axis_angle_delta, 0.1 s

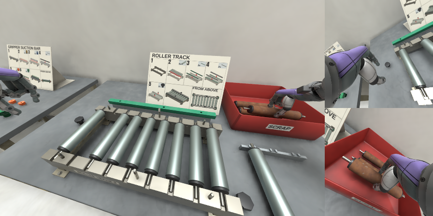R 573 -498 888, 0 0 -100, 98 -18 0, 20, tips 14 22 124, 14 69 125, 7 45 63, -10 43 56. L 459 404 1012, 0 0 -100, -100 0 0, 26, tips 15 -18 124, 15 -76 125, 7 -43 74, -10 -40 66. Base. Head 0 39. Camera 203 0 1204, 78 0 -63, 0 -100 0

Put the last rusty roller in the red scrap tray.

right position: -0.1 0.1 -0.1; gripper: 0.5; thumb: 0.3 2.9 -0.9; index: 0.5 -2.7 -1.0; middle: 0.0 0.0 0.0; ring: 0.0 0.0 0.0
left position: 0.0 0.0 0.0; gripper: 2.6; thumb: 0.0 0.0 0.0; middle: 0.0 0.0 0.0; ring: 0.0 0.0 -0.1
base: 0.0 0.0 0.0
